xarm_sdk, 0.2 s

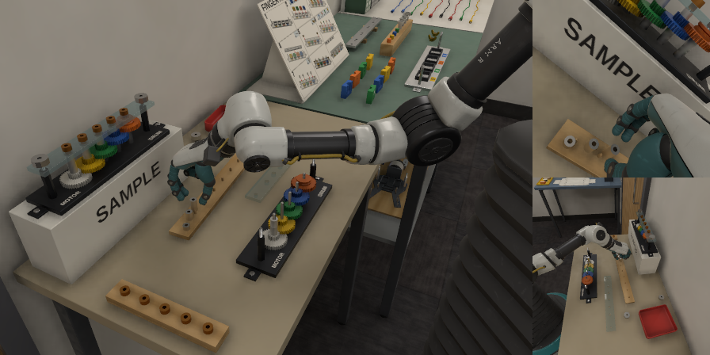R 545 -412 48, 7 -1 -100, 79 -61 6, 29, tips 15 25 124, 24 69 125, 6 69 125, -10 40 66, -21 39 60. Base. Camera 605 302 608, -23 -77 -59, -96 28 0
arm.set_servo_cartesian([544.8, -412.3, 48.3, 176.7, -2.1, 52.4])
arm.set_gripper_position(256)
arm.move_thumb(15.4, 24.8, 124.0)
arm.move_index(23.6, 68.8, 125.2)
arm.move_middle(6.4, 68.8, 124.8)
arm.move_ring(-9.9, 40.0, 66.3)
arm.move_little(-20.9, 38.8, 59.6)
base.move(0.0, 0.0, 0.0)

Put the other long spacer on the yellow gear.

arm.set_servo_cartesian([544.9, -412.0, 38.4, 176.6, -2.1, 52.4])
arm.set_gripper_position(259)
arm.move_thumb(15.5, 24.9, 124.0)
arm.move_index(23.9, 69.2, 125.1)
arm.move_middle(6.4, 68.6, 124.8)
arm.move_ring(-9.9, 40.0, 66.2)
arm.move_little(-20.7, 38.8, 59.7)
base.move(0.0, -0.1, 0.0)
